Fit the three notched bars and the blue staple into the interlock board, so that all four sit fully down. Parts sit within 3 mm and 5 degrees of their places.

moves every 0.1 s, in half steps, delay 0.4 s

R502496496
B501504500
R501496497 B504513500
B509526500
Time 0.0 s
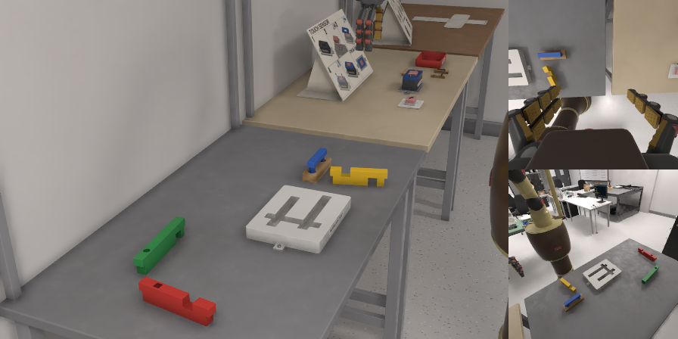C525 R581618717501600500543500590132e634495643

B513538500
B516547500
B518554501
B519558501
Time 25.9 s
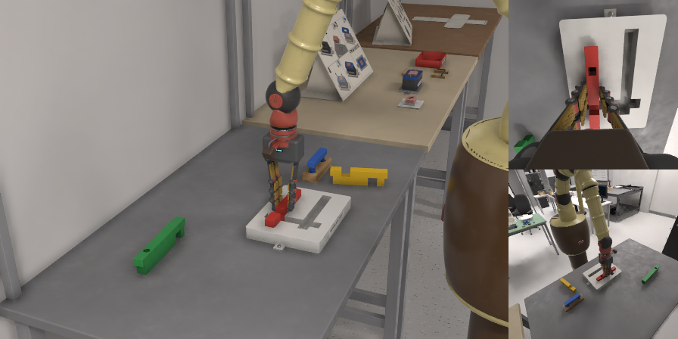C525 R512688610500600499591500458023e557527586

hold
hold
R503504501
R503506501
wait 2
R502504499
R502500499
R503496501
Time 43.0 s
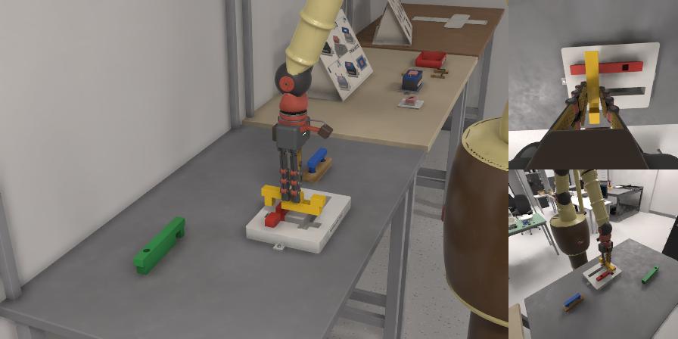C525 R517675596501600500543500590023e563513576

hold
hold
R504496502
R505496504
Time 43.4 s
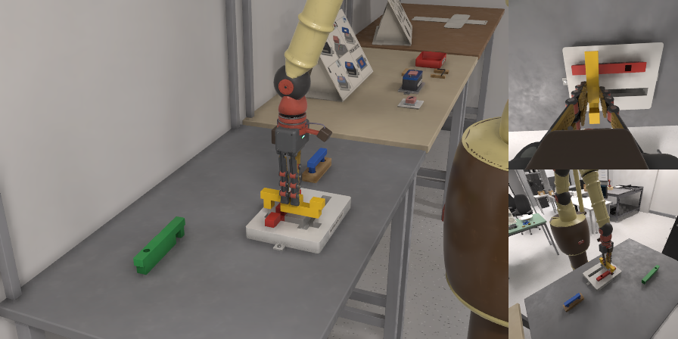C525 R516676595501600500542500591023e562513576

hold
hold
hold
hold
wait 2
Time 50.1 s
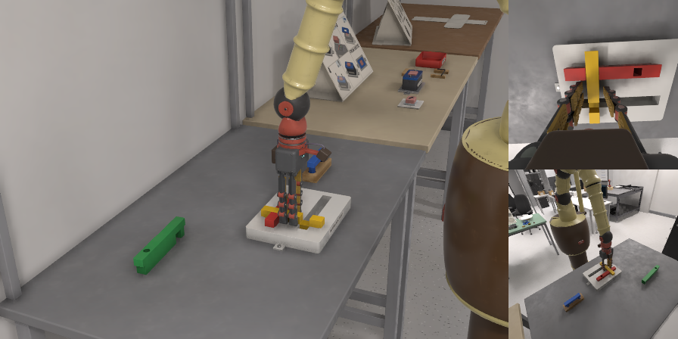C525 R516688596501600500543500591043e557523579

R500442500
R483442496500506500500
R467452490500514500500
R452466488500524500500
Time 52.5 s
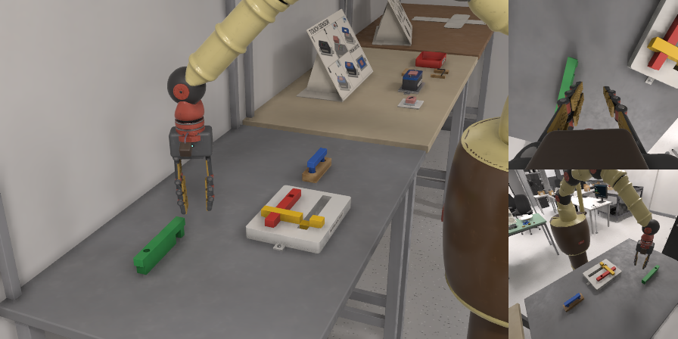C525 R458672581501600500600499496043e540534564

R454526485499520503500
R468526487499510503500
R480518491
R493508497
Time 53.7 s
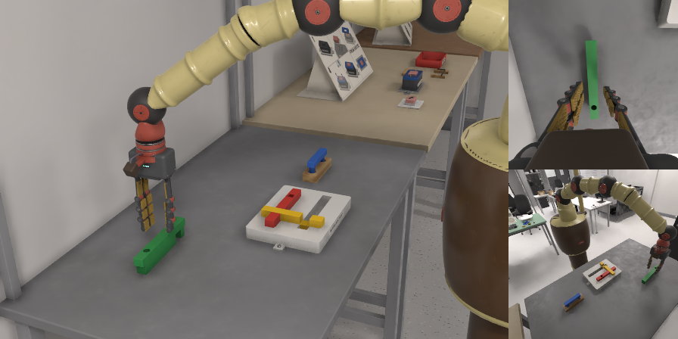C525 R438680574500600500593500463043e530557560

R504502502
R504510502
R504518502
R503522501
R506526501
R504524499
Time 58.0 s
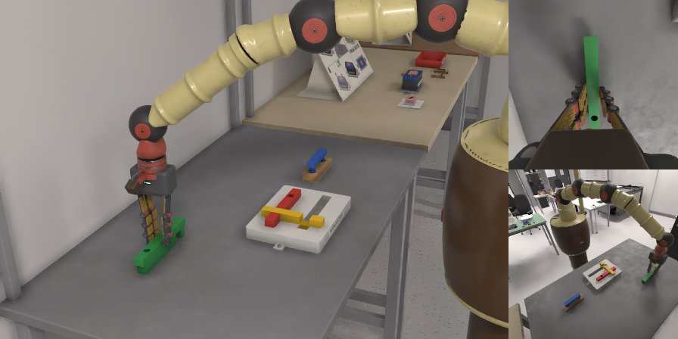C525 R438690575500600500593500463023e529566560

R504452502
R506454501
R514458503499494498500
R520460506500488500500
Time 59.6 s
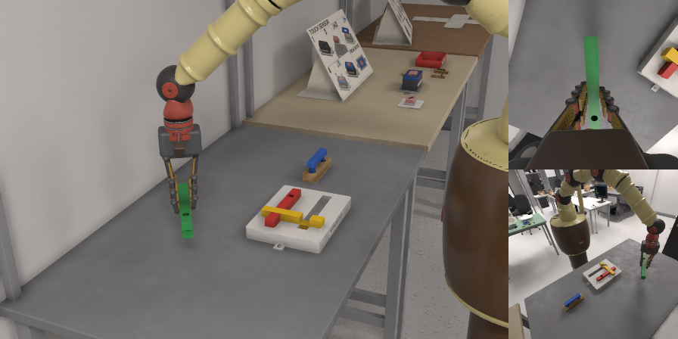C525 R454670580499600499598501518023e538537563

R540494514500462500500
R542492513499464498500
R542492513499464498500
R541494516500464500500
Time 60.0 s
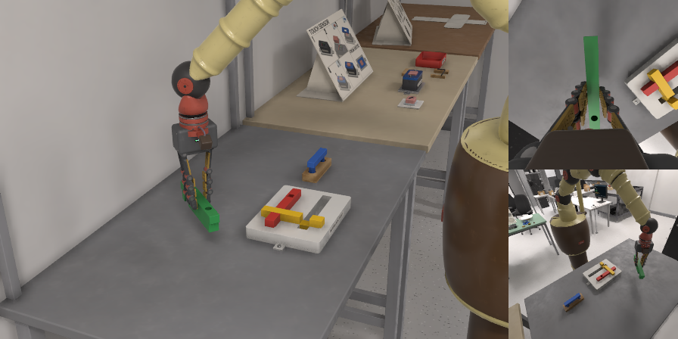C525 R463669583500600500588500548023e543530565

R540494517500464500500
R540494514500462500500
R542494513500462500500
R540494514502464499500
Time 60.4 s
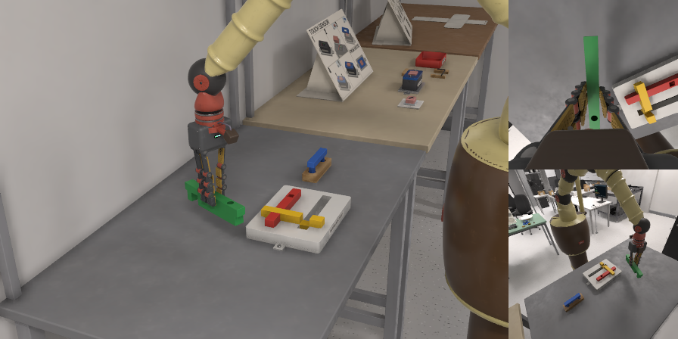C525 R471669586500600499574500568023e545526567

R540496514501464497500
R540496514500464500500
R540496514500464500500
R543494515500462500500
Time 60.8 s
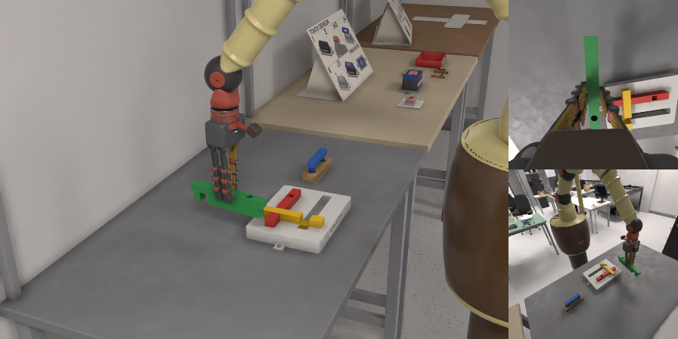C525 R480668589500600500549500587023e550521569

R543496515500462500500
R542496513500464500500
R540496514499464498500
R540496514499464498500
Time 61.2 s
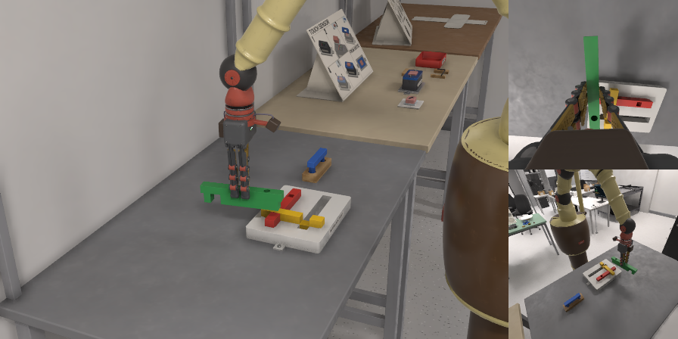C525 R489668592500600500522500597023e554518571

R540498514500464500500
R540498514500462500500
R542496513500462500500
R540498514500464500500
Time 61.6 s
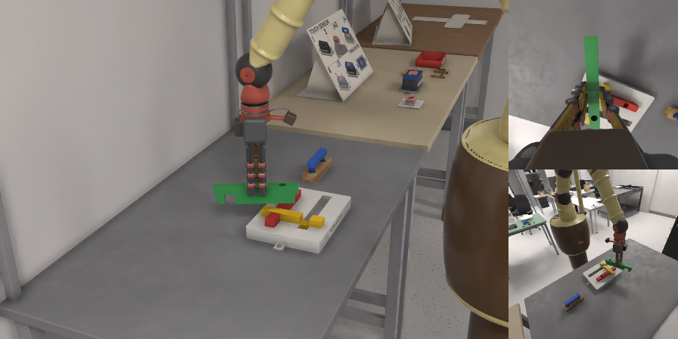C525 R497668595501600499495501600023e558515573

R540498514502464499500
R540498514502464499500
R542500513500462500500
R540500514500462500500
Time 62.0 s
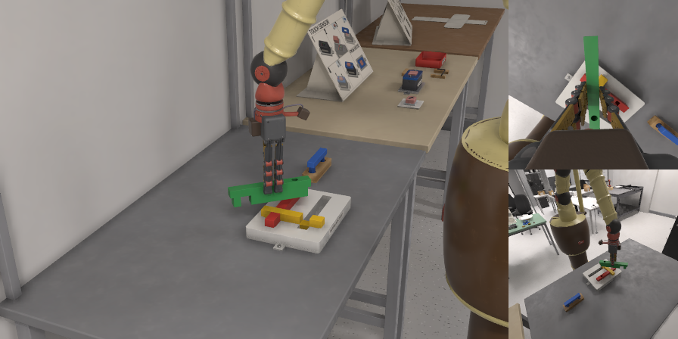C525 R505669597500600500470500595023e561513575

R543500515500464500500
R541498516500464500500
R540498514500464500500
R540502514500464500500
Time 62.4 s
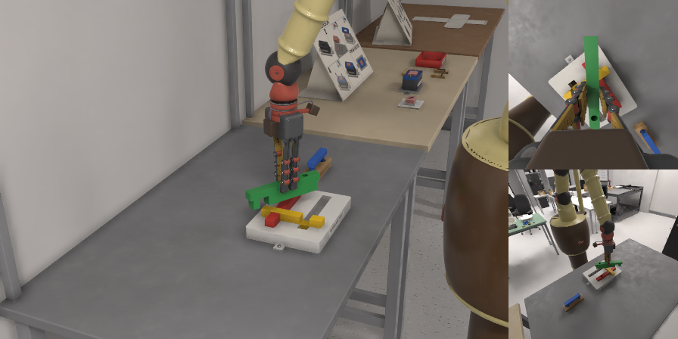C525 R513669600500600500444500583023e564511577

R541506512500462500500
R539508513500464500500
R535512513502472499500
R533520510502480499500
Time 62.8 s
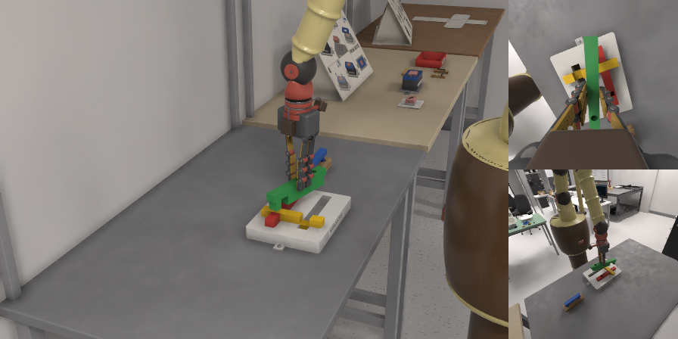C525 R523670604500600500422500562023e569509580

R526520507500490500500
R518514505
hold
hold
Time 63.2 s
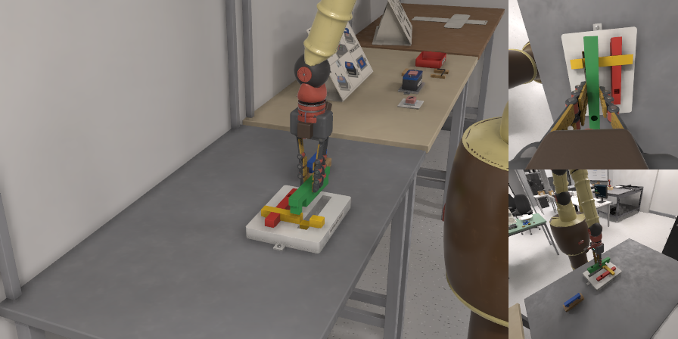C525 R530674606500600501410500543023e570510583

hold
hold
hold
R500498500
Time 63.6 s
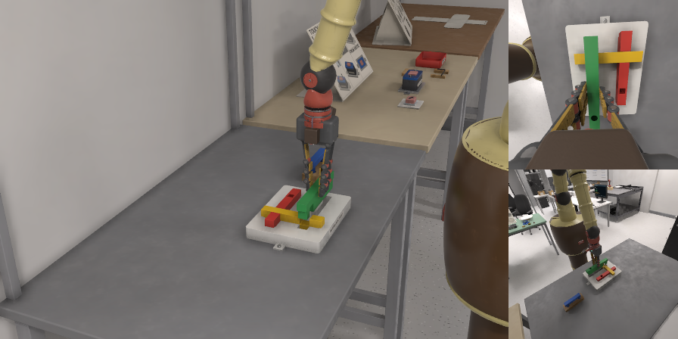C525 R532676607500600500409500542023e570511584

hold
hold
hold
hold
hold
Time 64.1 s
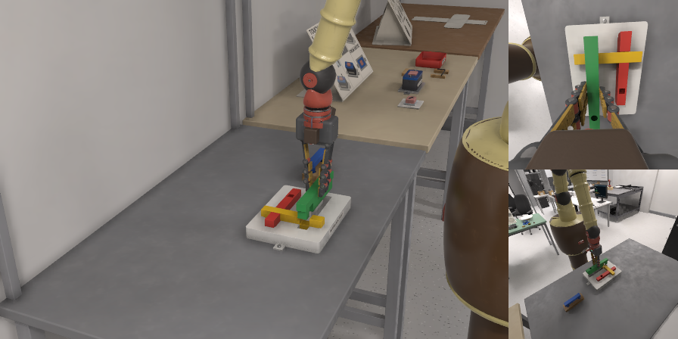C525 R532676607500600500409500542023e570511584

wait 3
R502498499
R502500499500498500500
R503504501
R503508501
R503510501
R503510501
R502510499
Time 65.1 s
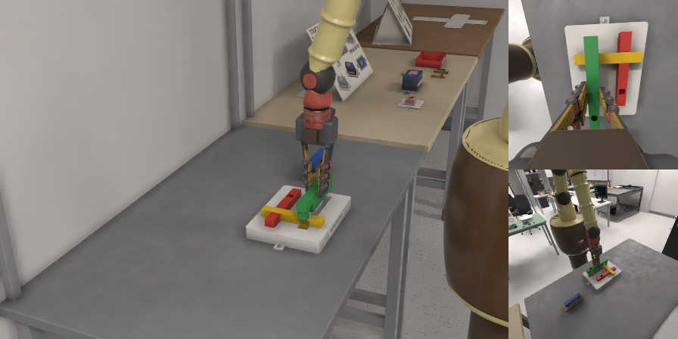C525 R532677607500600500409500542023e570512585

R502510499
R502506499
R503504501
hold
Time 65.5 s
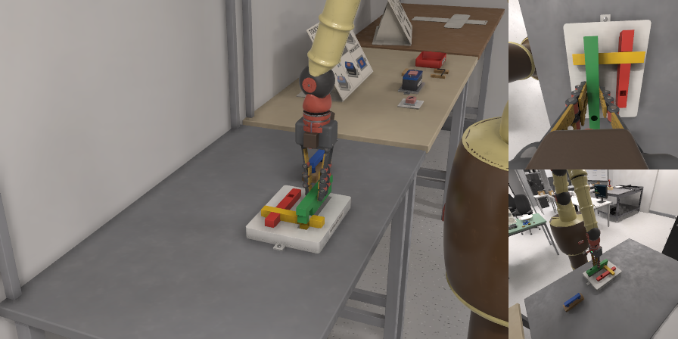C525 R532680607500600500409500542023e568515585

hold
R502496499
hold
hold
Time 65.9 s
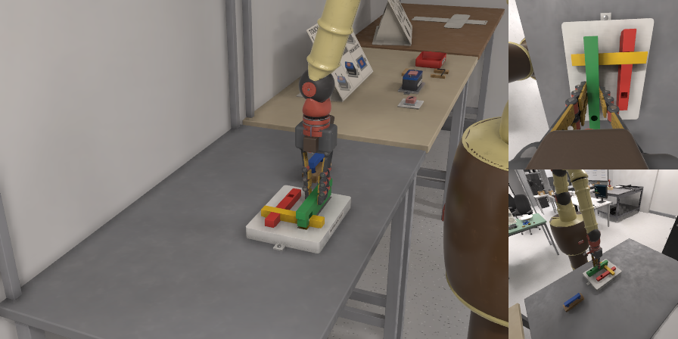C525 R532682607500600500409500542023e567516586

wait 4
R504498499
hold
R504500499
R503502501
R503504501
R502502499
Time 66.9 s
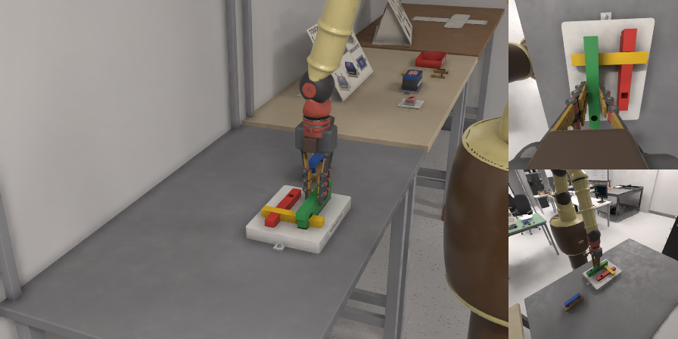C525 R532682607500600500409500542023e567516586

hold
hold
hold
Re488504510
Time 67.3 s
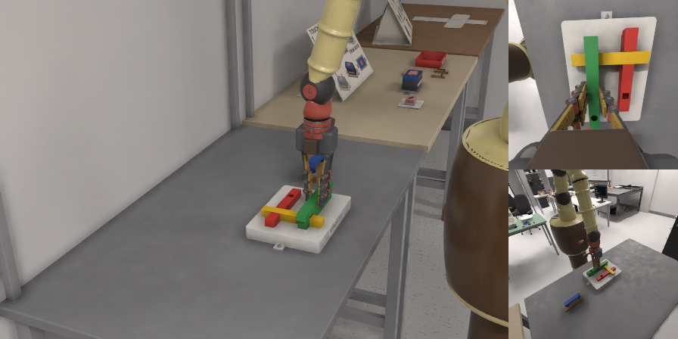C525 R532683607500600500409500542023e567517586

hold
R503498501
hold
hold
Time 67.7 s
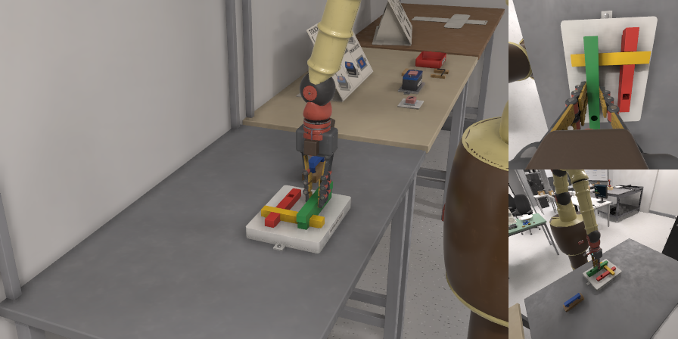C525 R532683607500600501409500542023e567517586

hold
hold
hold
R502496499
hold
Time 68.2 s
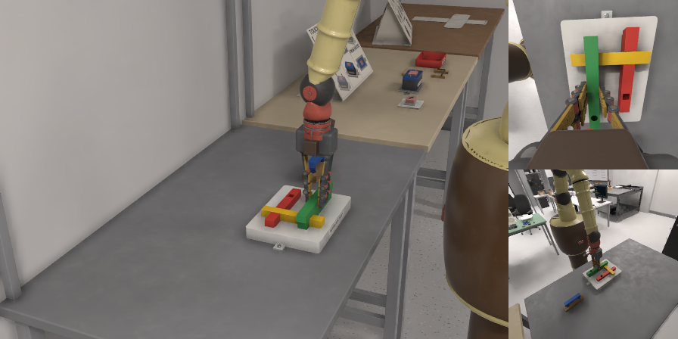C525 R532684607500600500409500542023e566517587

R502498499
R502502499
R502506499
R500506500
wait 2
R502496499
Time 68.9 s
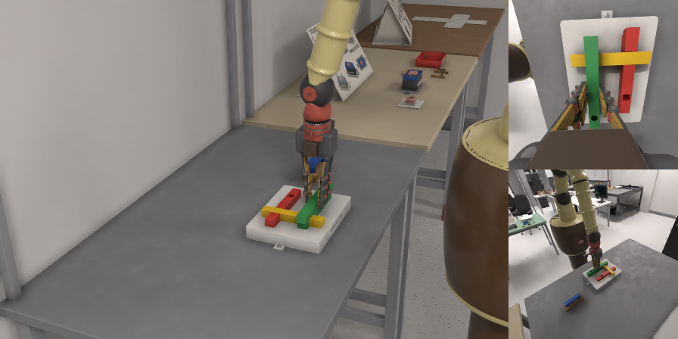C525 R532684607500600500409500542023e566517587

hold
hold
R503502501
R503506501
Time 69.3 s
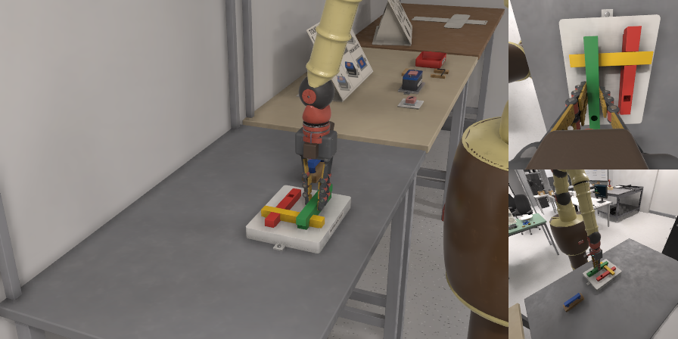C525 R532686607501600500409500542023e565518587

R502510499
R502510499
R503508501
R503506501
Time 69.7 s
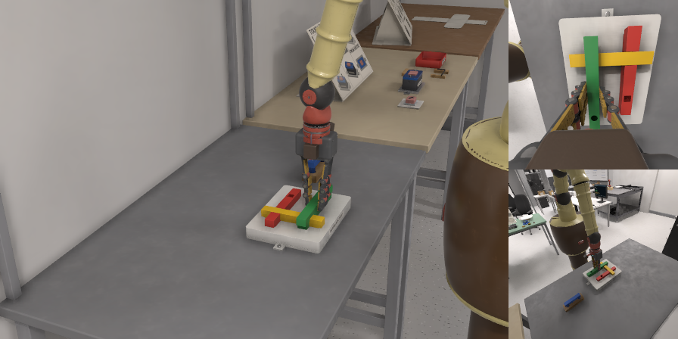C525 R532686607500600500409500542023e565519587

hold
R502502499
hold
hold
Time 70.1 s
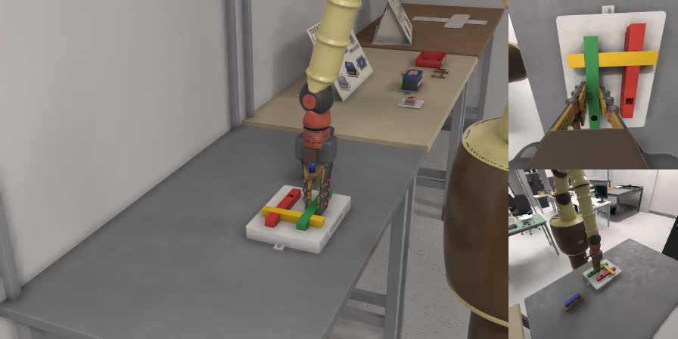C525 R532689607500600500409500542023e564521588

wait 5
R502500499
R502498499500500500519
hold
hold
hold
hold
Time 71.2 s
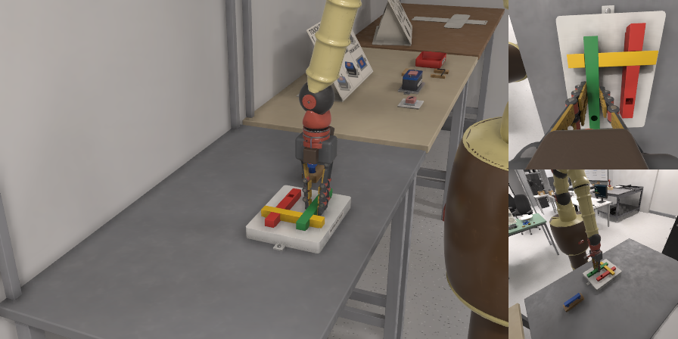C525 R532689607500600500409500542023e564521588

hold
hold
hold
hold
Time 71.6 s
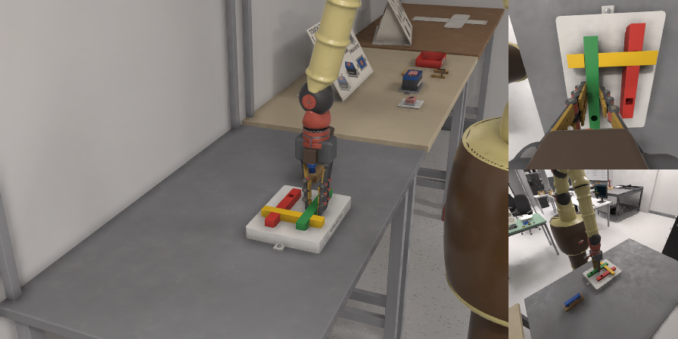C525 R532689607501600500409500542028e564521588

hold
R503480501
R503460501
R503440508
R505432518
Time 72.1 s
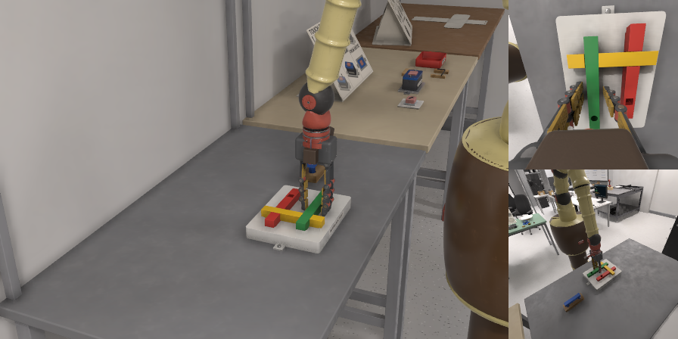C525 R532689607501600500409500542042e564521588

R507442541
R510462560
R509476576
R509484580
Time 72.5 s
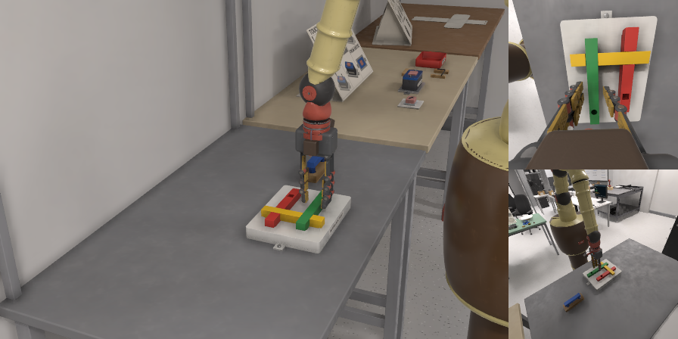C525 R532680608500600501409500542042e569513586

R511488579500500500500
R511490576
R511494576
R511496576
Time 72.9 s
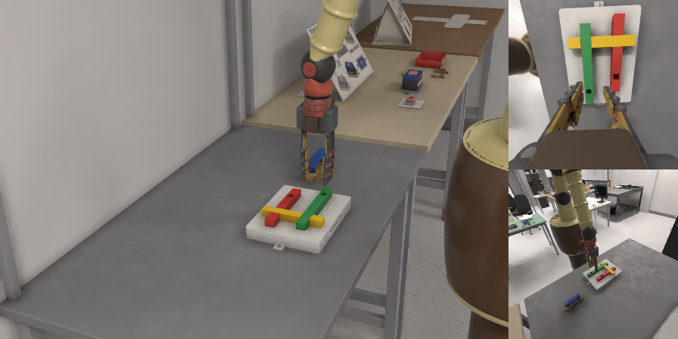C525 R533673619500600500409500542042e573510591

R510496577
R508496578
R511498579
R511498579
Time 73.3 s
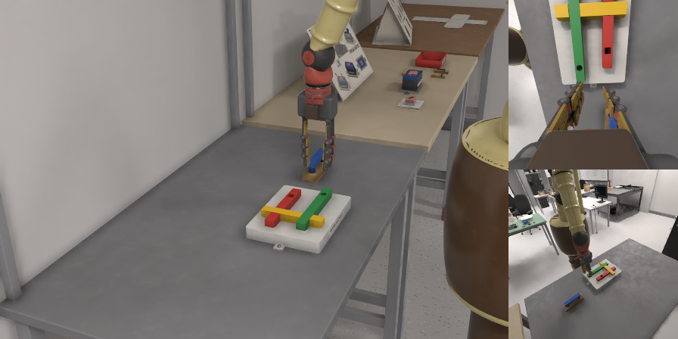C525 R535671636500600500409500542042e577513599

R510502574
R508504574
R508510574
R509516568
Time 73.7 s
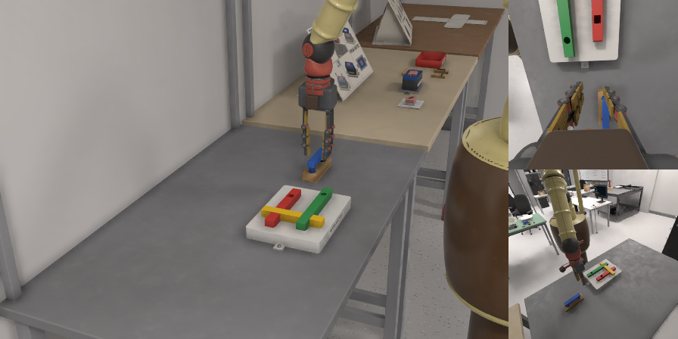C525 R537671656500600499409500542042e580519610

R508520552
R506520532
R504510514
R501500502
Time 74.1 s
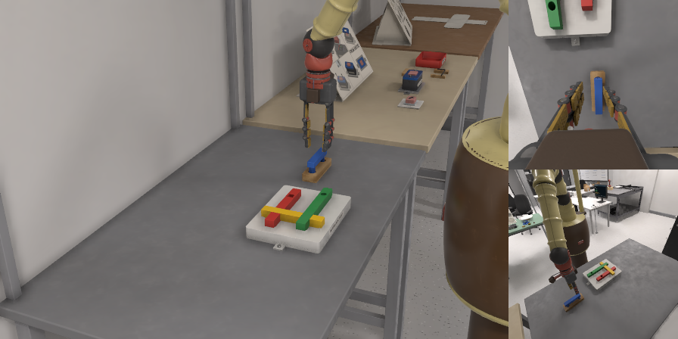C525 R539673671500600499409501542042e581524617

hold
hold
hold
hold
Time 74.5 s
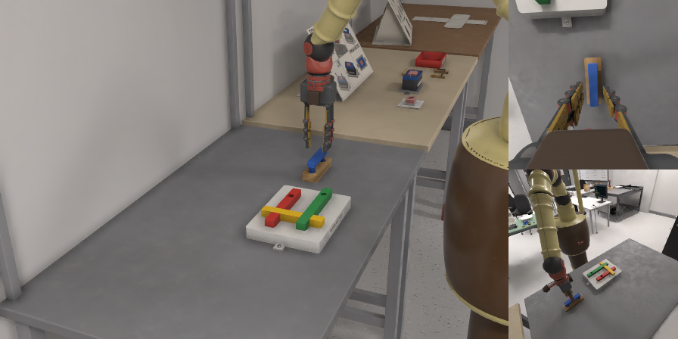C525 R540678680500600499409501542042e582530622

R501496497
R499496496
hold
hold
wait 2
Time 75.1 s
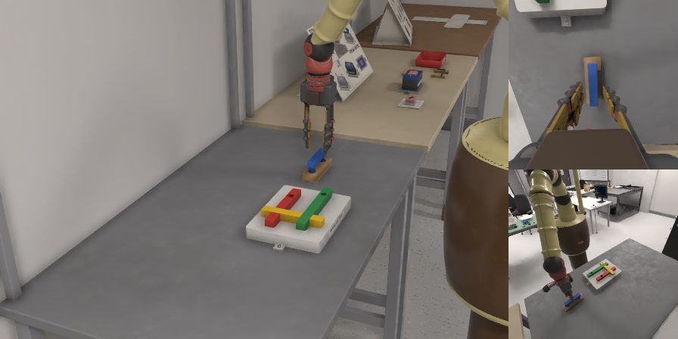C525 R540678680500600500409500542042e581530622

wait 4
R501500497
R502508496
R501516494
R501522494
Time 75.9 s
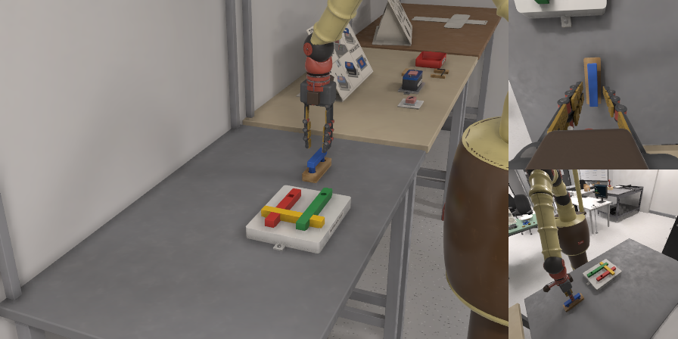C525 R540678679500600500409500542042e581530622

R501522497503502501500
R502520496
R501516494
R502512496
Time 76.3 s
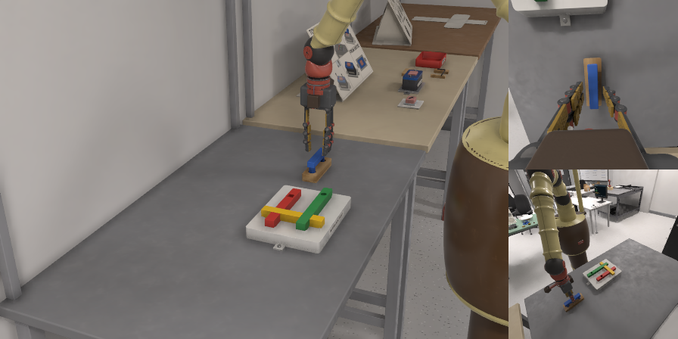C525 R540681679500600500409500542042e581532622

hold
hold
hold
hold
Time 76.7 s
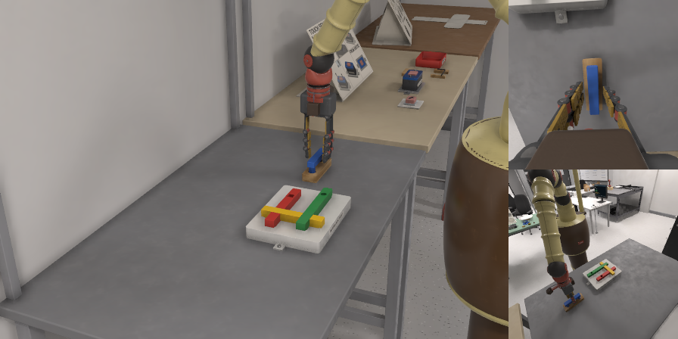C525 R540686679500600501410500543042e580536623

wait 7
R501498497500500500493
R501498497500498500460
R501498497500498500460
R501496497500500500460
hold
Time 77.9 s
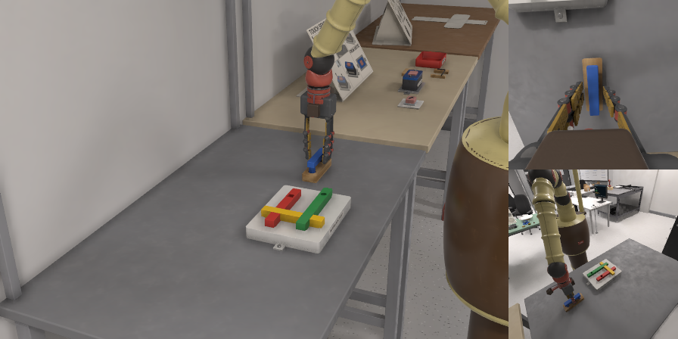C525 R540686679500600501410500543042e580536623

hold
R502496496501500502460
hold
R501496497500500500500
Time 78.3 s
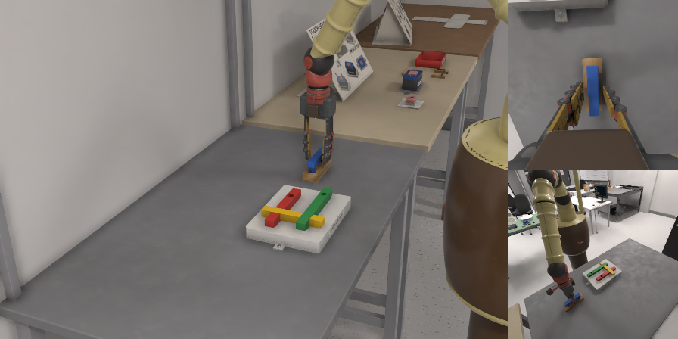C525 R540687679500600501409500542042e580537624

hold
hold
hold
hold
